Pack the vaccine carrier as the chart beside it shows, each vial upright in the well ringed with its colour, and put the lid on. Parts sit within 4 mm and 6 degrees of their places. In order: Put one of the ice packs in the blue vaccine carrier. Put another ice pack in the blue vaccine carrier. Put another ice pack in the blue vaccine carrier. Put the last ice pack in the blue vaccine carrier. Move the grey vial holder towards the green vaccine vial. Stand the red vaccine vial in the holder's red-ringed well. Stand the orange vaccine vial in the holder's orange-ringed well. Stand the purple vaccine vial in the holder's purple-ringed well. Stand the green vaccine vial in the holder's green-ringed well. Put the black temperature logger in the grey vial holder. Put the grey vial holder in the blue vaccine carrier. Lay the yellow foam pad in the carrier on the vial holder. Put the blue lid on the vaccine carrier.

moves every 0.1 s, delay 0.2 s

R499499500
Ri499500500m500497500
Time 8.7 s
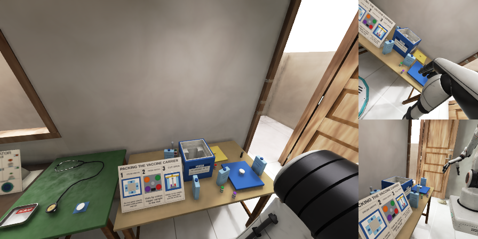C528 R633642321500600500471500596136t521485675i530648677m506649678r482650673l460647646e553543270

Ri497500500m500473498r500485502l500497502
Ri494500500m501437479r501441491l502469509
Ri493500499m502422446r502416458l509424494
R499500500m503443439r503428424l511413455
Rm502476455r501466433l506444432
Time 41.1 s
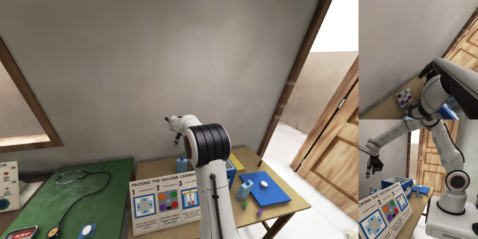C528 R509651437485596523583500556070t521504677i521629678m509562605r486557593l470555585e519552307

R496510480499518500500
R497513483499517500500
R497518486499518500500
R498522490499518500500
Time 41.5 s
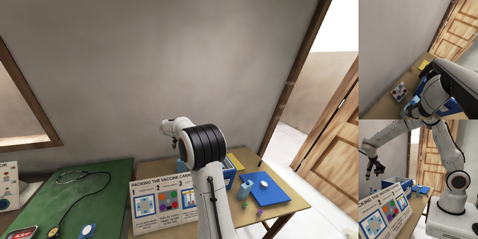C528 R508656427492596526596500528070t521504677i521629678m509562605r486557593l470555585e515553307

R499528495499518500500
R499531498499517500500
R499532499499514500500
R500530499499510500500
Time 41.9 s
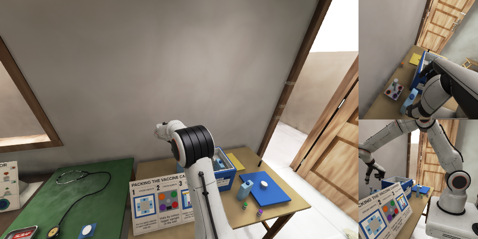C528 R507667424499596527600500501070t521504677i521629678m509562605r486557593l470555585e509560316

R501524499500506500500
R501516499
R501507499
R501502499
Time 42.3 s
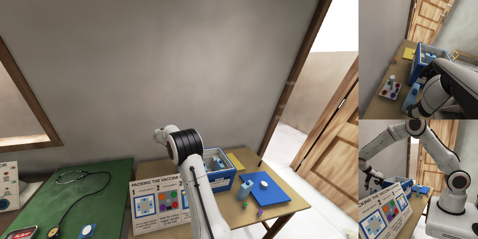C528 R507678424502596526600500491070t521504677i521629678m509562605r486557593l470555585e506566322

hold
hold
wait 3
R503504498
R505510497
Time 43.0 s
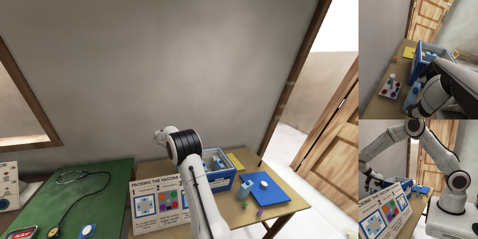C528 R507679424502596526600500491070t521504677i521629678m509562605r486557593l470555585e506567323

R505516498
R502517499t500503500i500499500
R501514499t500505500i500497500
R500509499
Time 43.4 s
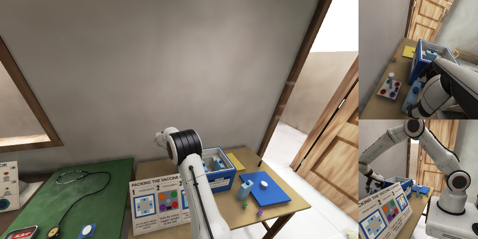C528 R509685424502596526600500491069t521504677i521629678m509562605r486557593l470555585e506568325

Rt500505500i500496500
Rt500504500i500496500
R501499499t500504500
Rt500504500i501496500
